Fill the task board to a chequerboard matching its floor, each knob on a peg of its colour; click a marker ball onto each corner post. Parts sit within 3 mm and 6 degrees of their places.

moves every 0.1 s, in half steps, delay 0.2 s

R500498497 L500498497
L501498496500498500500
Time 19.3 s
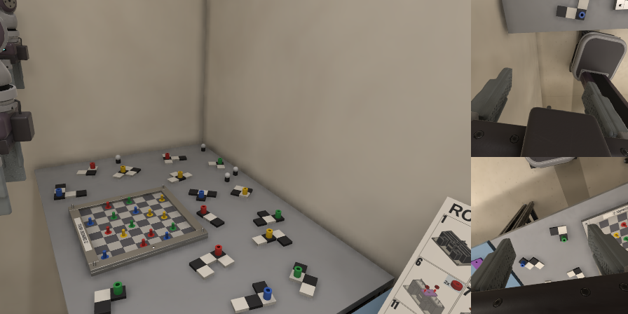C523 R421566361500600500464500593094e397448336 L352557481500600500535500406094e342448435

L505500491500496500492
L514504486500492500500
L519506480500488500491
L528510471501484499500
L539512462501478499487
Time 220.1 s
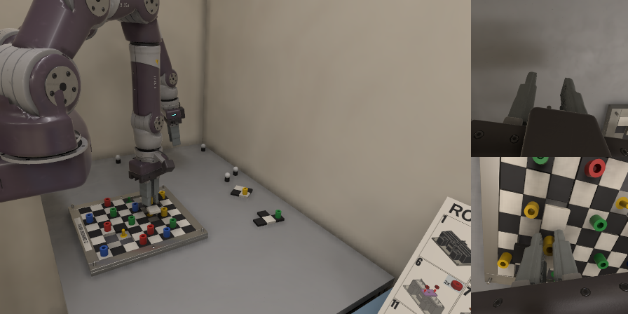C523 R451620449500600499445499416014e448494440 L454607534513599505540499409034e423488507

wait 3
R501500497
hold
R501498497
hold
hold
R498502497
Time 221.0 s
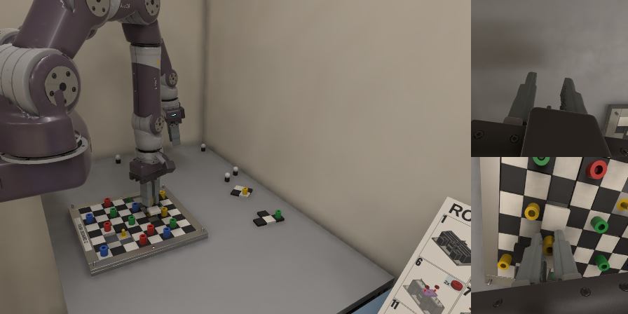C523 R452620449500600499445499416014e448494440 L454607534513599505540499409034e423488507

R496504498
R496504498
R496506498
R498506497
R499506498
R501506497e500510488 Le501502502
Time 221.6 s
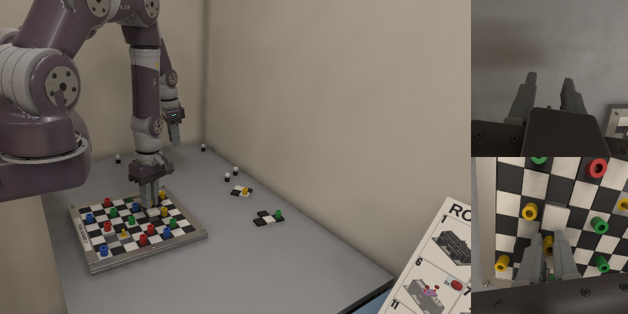C523 R451622449500600499445499416014e448495441 L454607534513599505540499409034e423488507

R501506497e500510488
R499508496500498500500e501510497
hold
R498500497
hold
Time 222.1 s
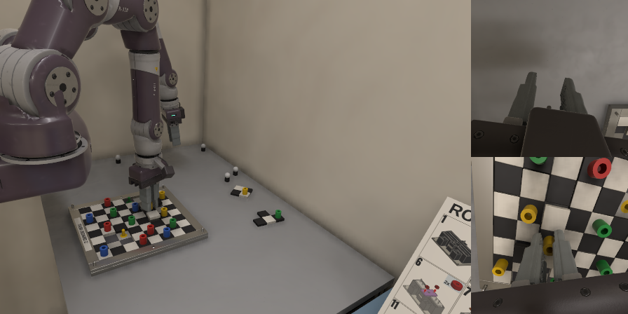C523 R451624449500600500446500416014e448497440 L454607534513599505540499409034e423488507

hold
R499500496
R499502496
R499502496
R499504496
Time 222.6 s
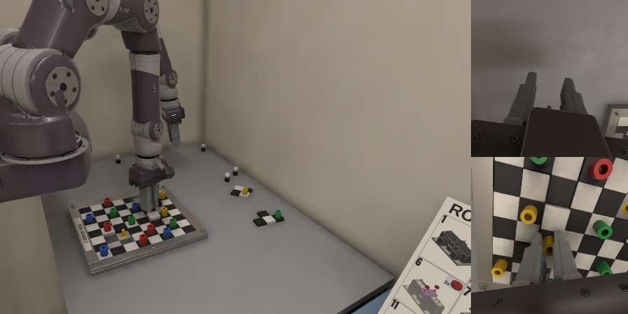C523 R451624449500600500446500416014e448498440 L454607534513599505540499409034e423488507

R498506497
R498506497
R501506497
R501506497
hold
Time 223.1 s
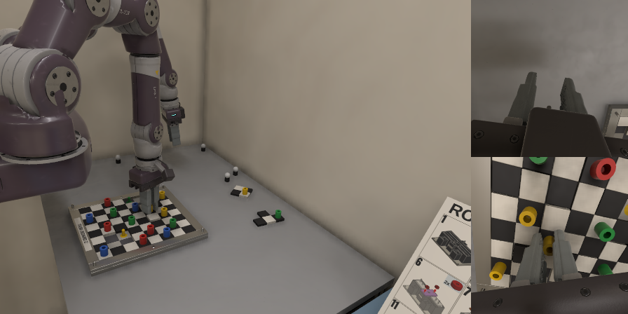C523 R451626449500600499446499416014e448500440 L454607534513599505540499409034e423488507

R501502497
hold
hold
hold
R499500498500500500514e498502489 Le500500500
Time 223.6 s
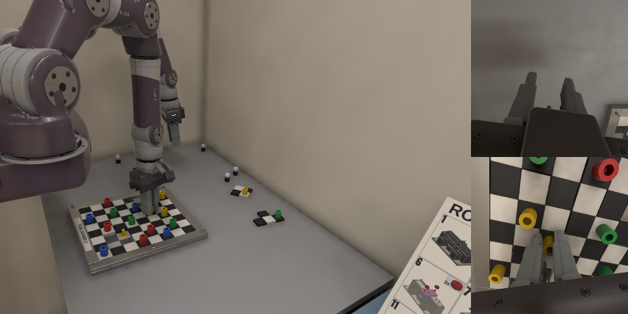C523 R451627449500600499446499416014e448500440 L454607534513599505540499409034e423488507

R499500498500500500512
hold
hold
hold
hold
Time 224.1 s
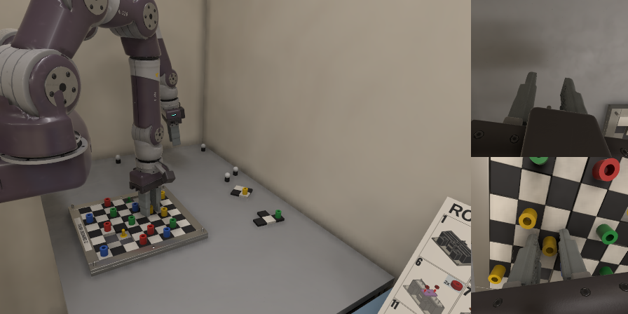C523 R451627449500600499446499416026e448501439 L454607534513599505540499409034e423488507

R499492498500500500507
R499484498
R500474500
R503464501502502499500
R511458498501508502500
R521456499501516502500
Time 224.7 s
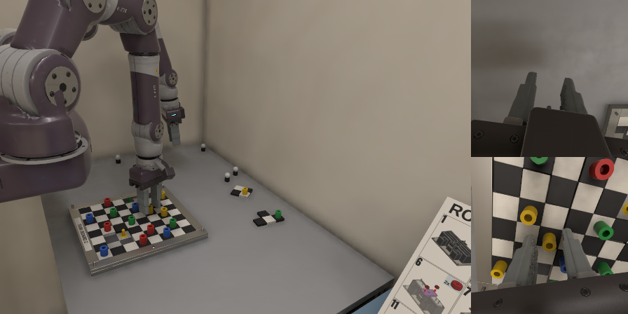C523 R452623449500600500446500416033e447496437 L454607534513599505540499409034e423488507

R533466500501524502500
R542478502501530502500
R547486503501534502500
R550490503501536502500
R552494502501536502500
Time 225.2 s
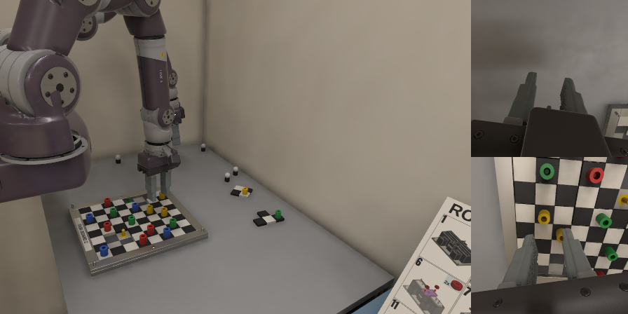C523 R460614450498600501429500429033e453489432 L454607534513599505540499409034e423488507

R552496502503536501500
R552498502502536499500
R552498502502534499500
R552496502503534501500
R552496502503536501500
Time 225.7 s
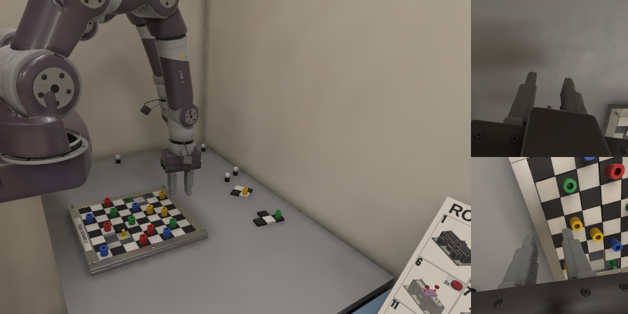C523 R473613451497600503411499455033e461490429 L454607534513599505540499409034e423488507

R552498502502536499500
R550498503503534498500
R550498503503536498500
R550496503502536499500
R552498502503534501500
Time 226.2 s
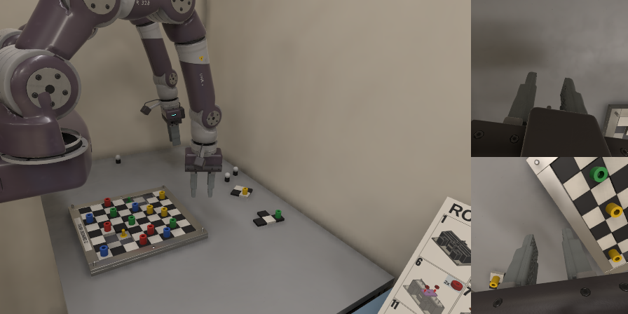C523 R488613452499600506401499488033e468492426 L454607534513599505540499409034e423488507

R556498502504536499500
R554498503503536498500
R550496503503534498500
R547498503502534499500
R548498504502536496500
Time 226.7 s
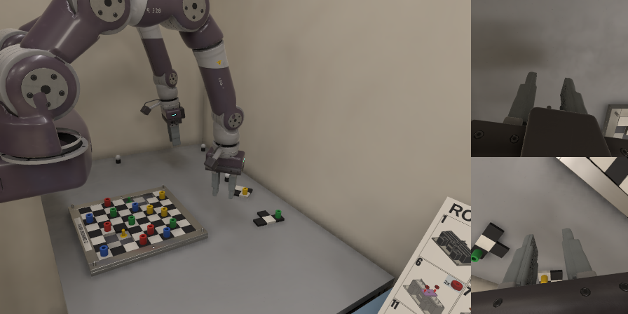C523 R503612454501600509403499523033e475495424 L454607534513599505540499409034e423488507

R548500504502536496500
R548500504503534498500
R550498503503534498500
R549498502502536499500
R547498503501534497500
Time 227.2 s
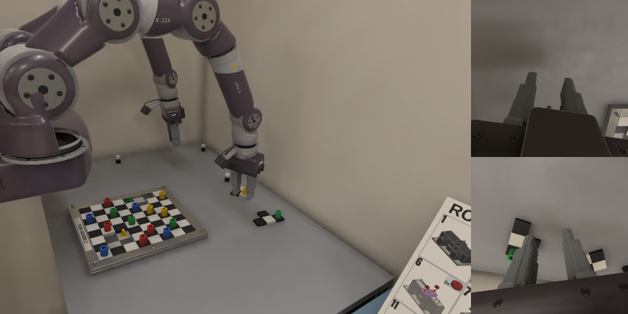C523 R518613455506599510418499557033e482500423 L454607534513599505540499409034e423488507

R545500504502532496500
R542504502502530496500
R540506500501528497500
R538510499502526499500
R539512501502524496500
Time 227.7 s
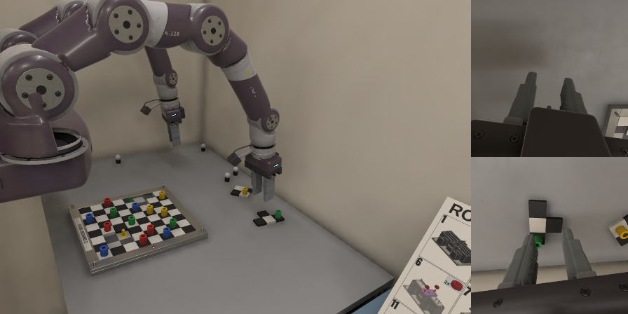C523 R531613456511599508440500580033e486507423 L454607534513599505540499409034e423488507

R536518500501522497500
R532522501501518497500
R523530502501512497500
R512534500502508499500
R504530499
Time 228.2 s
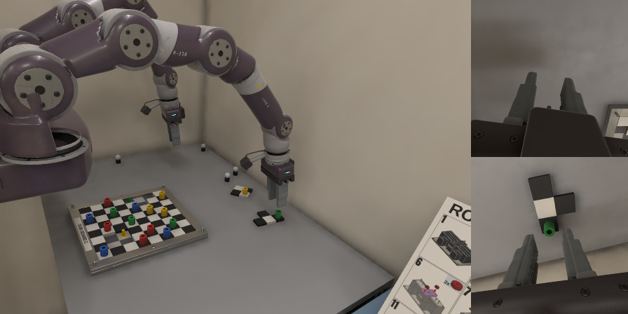C523 R541618457513599506457500590033e489515423 L454607534513599505540499409034e423488507

R497526499
R494522499
R496518498
R496512498
R499506498
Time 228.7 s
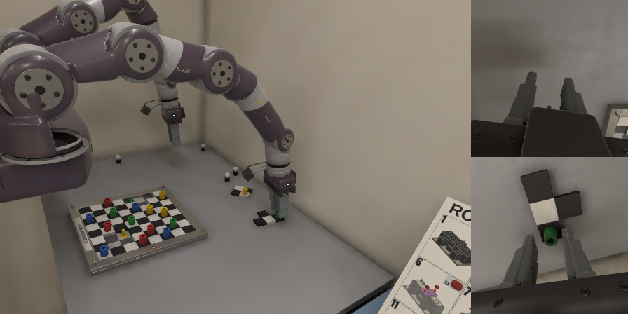C523 R542627457514599506460500592033e490525423 L454607534513599505540499409034e423488507

hold
hold
R497498499500500500466
hold
R499498498
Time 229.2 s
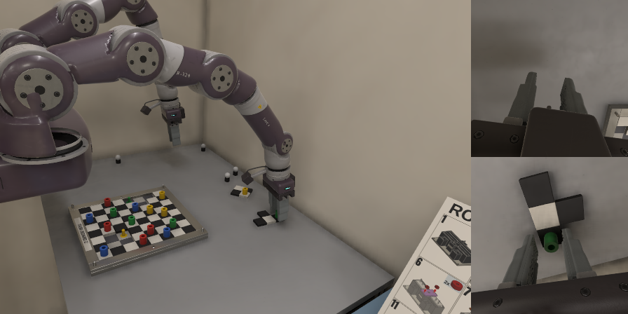C523 R542629457514599506460500592033e490526424 L454607534513599505540499409034e423488507

hold
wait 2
R497492499
R497484499
R499472498
R498462497
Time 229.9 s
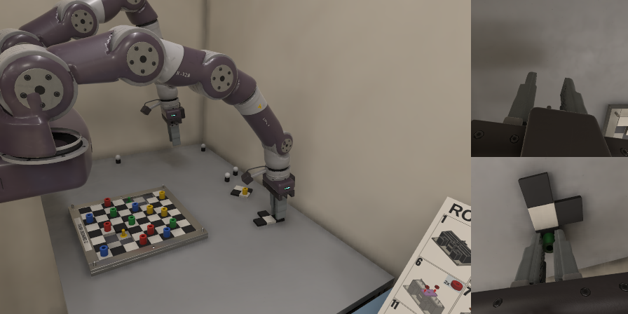C523 R542628457514599506460500592015e490525424 L454607534513599505540499409034e423488507

R491454497500492500500
R480450499500484500500
R471452502500478500500
R463462502498472501500
R459474503498466501500
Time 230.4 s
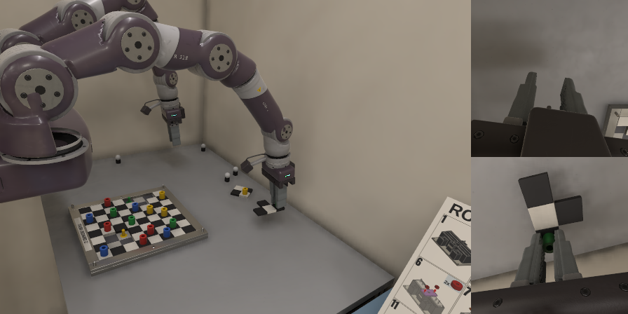C523 R539617457514599508452500588015e488512423 L454607534513599505540499409034e423488507

R459482503500464500500
R458486501500466500500
R458488501499466503500
R456494502499464503500
R457496504500464500500
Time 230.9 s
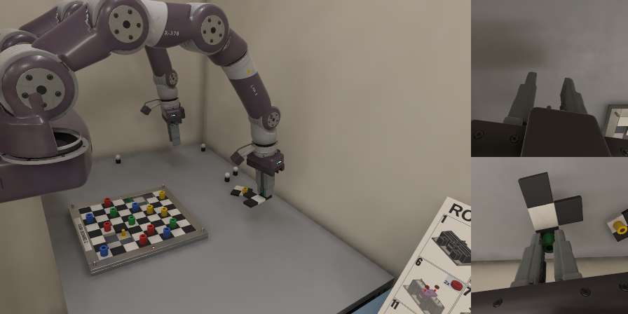C523 R528611458511599511427501568015e484502423 L454607534513599505540499409034e423488507

R459498503500466500500
R461498502500466500500
R461498502500466500500
R458498501499466503500
R456498502501464502500
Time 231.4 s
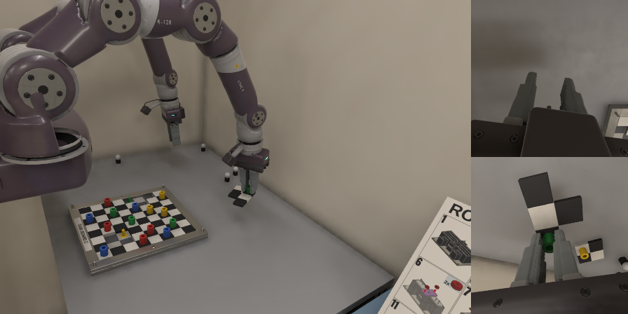C523 R517610459507599514408501540015e479498424 L454607534513599505540499409034e423488507

R456498502500464500500
R456498502500466500500
R455498501500466500500
R453500502500466500500
R453500502500466500500
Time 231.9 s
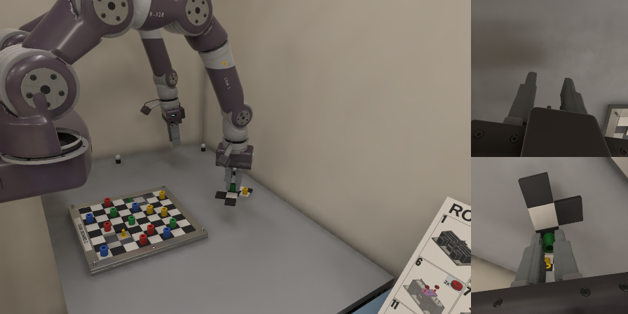C523 R505610461502599516400501507015e475496425 L454607534513599505540499409034e423488507

R457498500499464503500
R460496500501464502500
R458498498500466500500
R456498498500466500500
R455498501500464500500
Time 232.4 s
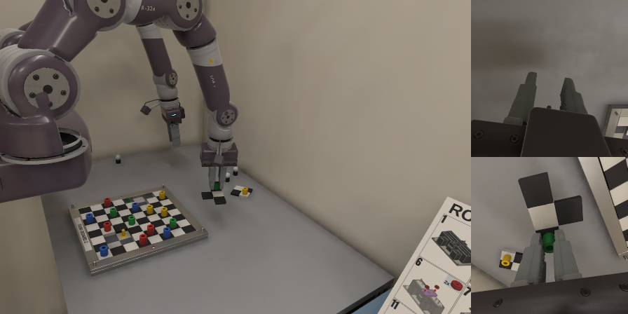C523 R493610461496599515404501473015e470494426 L454607534513599505540499409034e423488507

R457498500500466500500
R458498501501466502500
R458500501499466503500
R461498502500464500500
R460498497500464500500
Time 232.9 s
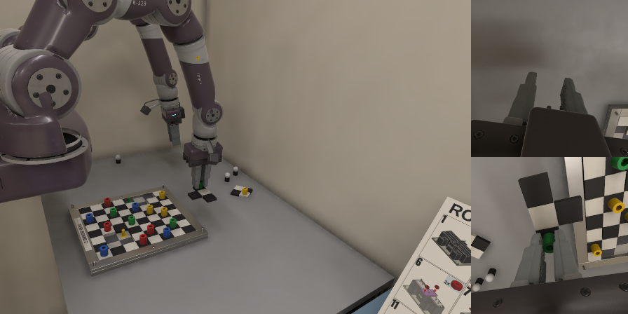C523 R481611462491599513418501442015e464493428 L454607534513599505540499409034e423488507

R458498498500466500500
R458498501500466500500
R457498500500466500500
R458498498501466502500
R460498497501464502500e484496513 Le500500500
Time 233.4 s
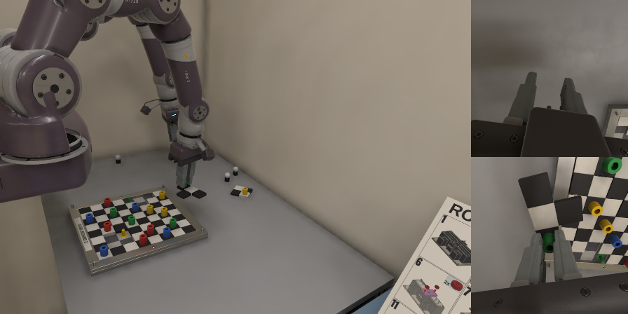C523 R470611463488599509443501418015e458492430 L454607534513599505540499409034e423488507

R460498497500464500500
R460498497500466500500
R460498500500466500500
R460498500500466500500
R461498499501466502500
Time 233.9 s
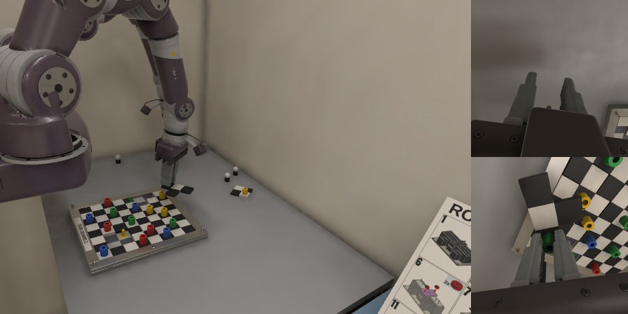C523 R459611463486599505473501404015e452491433 L454607534513599505540499409034e423488507

R460500497501466502500
R460502497500466500500
R461502499500464500500
R462500501500466500500
R463502498500468500500
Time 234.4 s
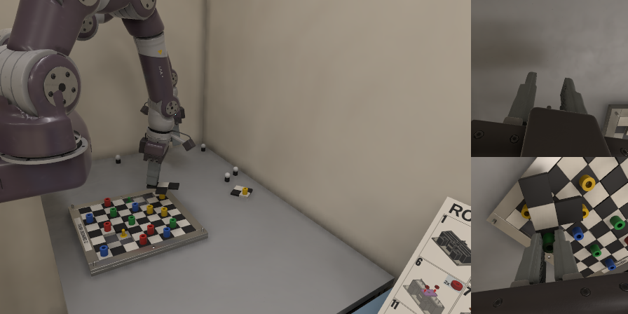C523 R448611463485599500507501400015e445491435 L454607534513599505540499409034e423488507

R463504498501468502500
R466504499501470502500
R468504499500474500500
R474508500500478500500
R477512501501480502500
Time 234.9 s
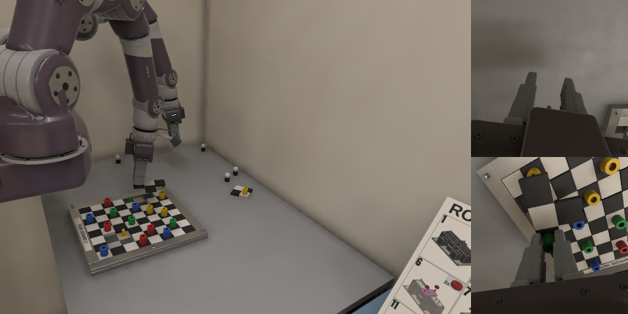C523 R438612464486599495537501407015e439493437 L454607534513599505540499409034e423488507

R481512500501482502500
R484512498500486500500
R489518498500492500500
R493520500500496500500
R496516498
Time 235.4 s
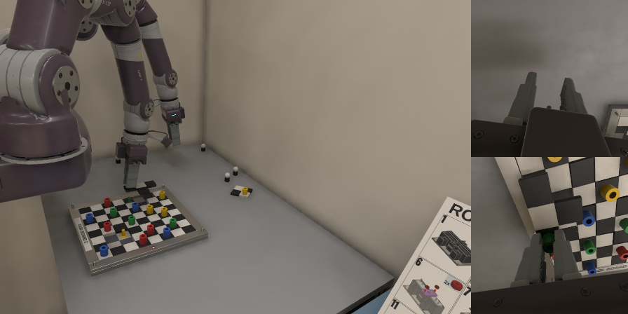C523 R432616464486599492552500415015e436497440 L454607534513599505540499409034e423488507

R501508497
hold
R501500497
hold
hold
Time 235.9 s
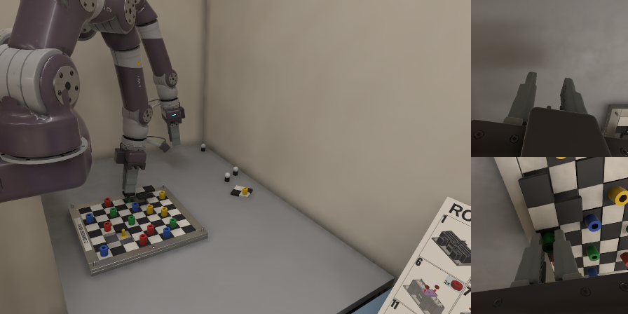C523 R432620464486599492553500415015e436499441 L454607534513599505540499409034e423488507

R498500497
R498502497
R499504496
R501504497
R501506497
R499508498
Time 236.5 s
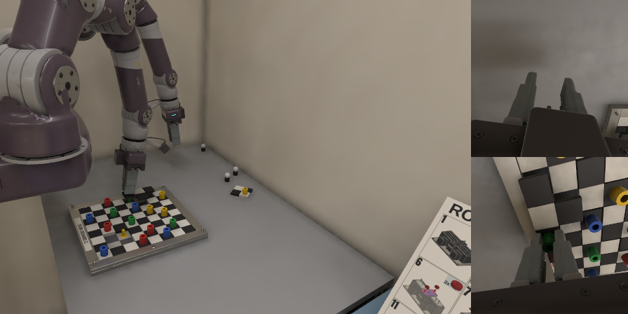C523 R432621464486599492553500415015e436500441 L454607534513599505540499409034e423488507

R499508498
R501506497
R499504496
R499502496
hold
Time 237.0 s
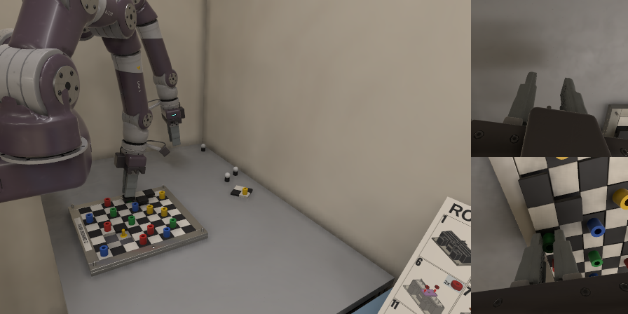C523 R432623464486599492553500415015e436502442 L454607534513599505540499409034e423488507

hold
R499500498
R499504498
R499504498
R501504497
R501506497
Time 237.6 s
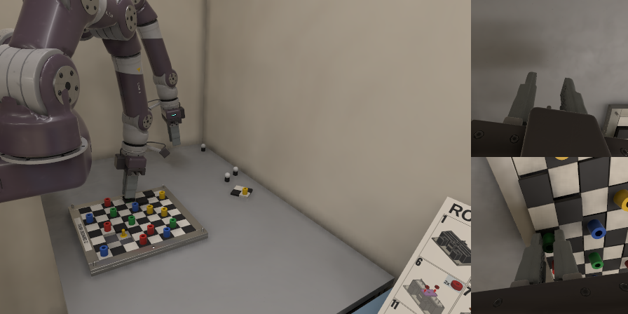C523 R432624464486599492553500415015e436503442 L454607534513599505540499409034e423488507

R501506497
R499504498
R499504498
R499504498
hold
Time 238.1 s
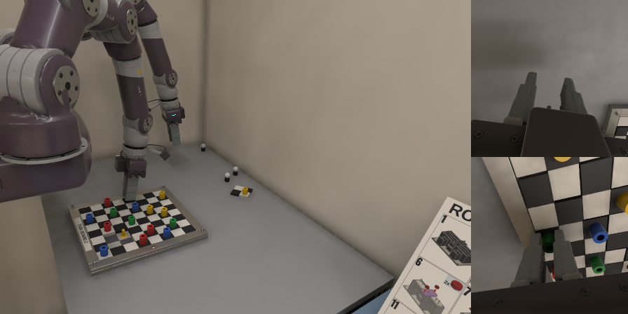C523 R432626464486599492553500415015e436505443 L454607534513599505540499409034e423488507

R499502496
hold
hold
R499502496500500500515
R499502496500500500512
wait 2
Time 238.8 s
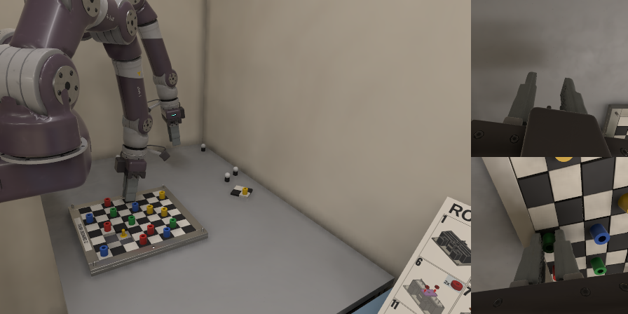C523 R432626464486599492553500415030e436505443 L454607534513599505540499409034e423488507

hold
hold
R499492498500500500506
R499484498
R499474498
R499464498
